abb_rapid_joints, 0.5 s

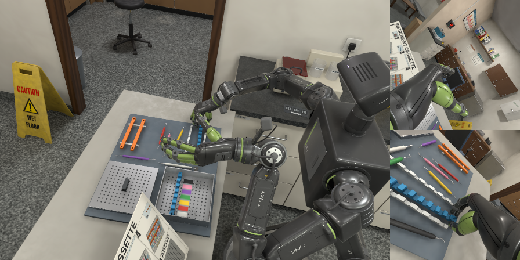R joints 44 65 -51 112 50 -65 42, 486 -306 912, -3 0 -100, 100 5 -3, 18, tips 15 31 124, 24 65 125, 6 65 125, -10 40 65, -21 39 59. L joints 63 33 -24 134 14 -97 135, 509 183 1333, 83 -56 3, -56 -82 10, 96, tips 15 12 123, 21 -106 124, 4 -106 125, -13 -107 122, -28 -104 102. Torso joints 442. Base. Camera 445 712 1839, 5 -72 -69, -98 -15 9
T_ROB_R: MoveAbsJ [43.8,65.2,-50.8,112.3,49.5,-65.2,41.7], vmax, fine, tool0;
T_ROB_R: g_MoveTo 18.4;
T_ROB_R: Set_thumb [15.3,31.4,123.9];
T_ROB_R: Set_index [23.9,64.8,125.3];
T_ROB_R: Set_middle [6.2,64.7,124.9];
T_ROB_R: Set_ring [-9.7,40.3,65.4];
T_ROB_R: Set_little [-21.2,39.3,59.1];
T_ROB_L: MoveAbsJ [62.7,33.1,-24.4,133.8,13.6,-97.3,134.5], vmax, fine, tool0;
T_ROB_L: g_MoveTo 96.0;
T_ROB_L: Set_thumb [15.0,12.0,123.1];
T_ROB_L: Set_index [21.1,-105.6,124.2];
T_ROB_L: Set_middle [4.0,-106.2,125.3];
T_ROB_L: Set_ring [-12.6,-106.9,121.5];
T_ROB_L: Set_little [-28.2,-104.4,102.2];
Set_torso [441.6];
Set_base [0.0,0.0,0.0];

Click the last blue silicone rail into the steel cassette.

T_ROB_R: MoveAbsJ [43.6,65.4,-50.8,112.4,49.5,-65.1,41.8], vmax, fine, tool0;
T_ROB_R: g_MoveTo 10.0;
T_ROB_R: Set_thumb [15.4,34.7,124.2];
T_ROB_R: Set_index [24.1,58.4,125.5];
T_ROB_R: Set_middle [6.2,59.6,125.1];
T_ROB_R: Set_ring [-9.8,40.4,65.8];
T_ROB_R: Set_little [-21.0,39.4,59.5];
Set_base [0.0,-0.2,0.0];
